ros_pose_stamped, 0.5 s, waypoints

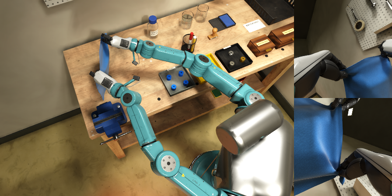R 894 -264 1138, 95 -21 -24, 32 57 76, 0, tips 11 42 124, 22 48 125, 2 52 127. L 827 -68 1138, 68 -41 -61, -71 -15 -69, 0, tips 12 -42 124, 21 -48 125, 5 -51 125. Camera 406 324 1919, 19 -41 -89, -93 -37 -3
right_pose: {position: {x: 0.8945, y: -0.2643, z: 1.1378}, orientation: {x: 0.416, y: 0.667, z: 0.203, w: 0.584}}
right_gripper: {position: 0.0000}
right_thumb: {thumb_x: 0.0107, thumb_y: 0.0421, thumb_z: 0.1238}
right_index: {index_x: 0.0216, index_y: 0.0478, index_z: 0.1248}
right_middle: {middle_x: 0.0022, middle_y: 0.0515, middle_z: 0.1269}
left_pose: {position: {x: 0.8271, y: -0.0679, z: 1.1379}, orientation: {x: -0.626, y: 0.642, z: -0.429, w: 0.111}}
left_gripper: {position: 0.0000}
left_thumb: {thumb_x: 0.0121, thumb_y: -0.0420, thumb_z: 0.1245}
left_index: {index_x: 0.0215, index_y: -0.0480, index_z: 0.1249}
left_middle: {middle_x: 0.0052, middle_y: -0.0508, middle_z: 0.1248}

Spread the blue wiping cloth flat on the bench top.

right_pose: {position: {x: 0.8946, y: -0.2649, z: 1.1377}, orientation: {x: 0.415, y: 0.666, z: 0.202, w: 0.585}}
right_thumb: {thumb_x: 0.0200, thumb_y: 0.0777, thumb_z: 0.1045}
right_index: {index_x: 0.0176, index_y: 0.0233, index_z: 0.1113}
right_middle: {middle_x: 0.0057, middle_y: 0.0350, middle_z: 0.1176}
left_pose: {position: {x: 0.8271, y: -0.0670, z: 1.1366}, orientation: {x: -0.627, y: 0.641, z: -0.429, w: 0.109}}
left_gripper: {position: 0.0003}
left_thumb: {thumb_x: 0.0204, thumb_y: -0.0797, thumb_z: 0.1036}
left_index: {index_x: 0.0176, index_y: -0.0239, index_z: 0.1108}
left_middle: {middle_x: 0.0050, middle_y: -0.0377, middle_z: 0.1177}
